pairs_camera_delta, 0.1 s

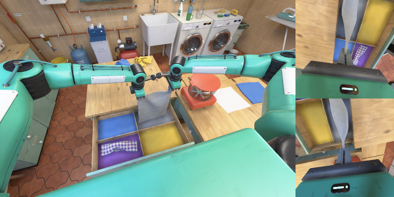R 144 -51 733, -3 54 84, -27 -81 52, 3. L -54 -3 702, -2 54 84, 27 81 -51, 3. Base. Camera 1555, 0 -62 -78

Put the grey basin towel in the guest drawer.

R: position x=-4 y=+7 z=+18 rotation rx=+3.0 ry=-1.7 rz=-0.9 grip=-2 | L: position x=-2 y=+11 z=+14 rotation rx=+2.7 ry=-1.9 rz=-0.7 grip=-3 | base forward=+0 left=+0 turn_left=+0.0
